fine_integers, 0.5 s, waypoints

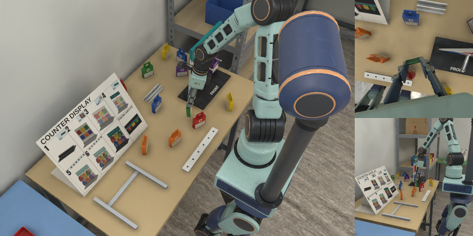R 392 -152 951, 16 8 -98, 42 -91 0, 39. Base. Camera -74 672 2018, 34 -52 -79, -84 -55 0
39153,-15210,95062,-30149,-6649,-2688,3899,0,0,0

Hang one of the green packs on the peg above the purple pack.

35670,-31636,103548,-31232,-1049,-2942,3144,-2,8,0
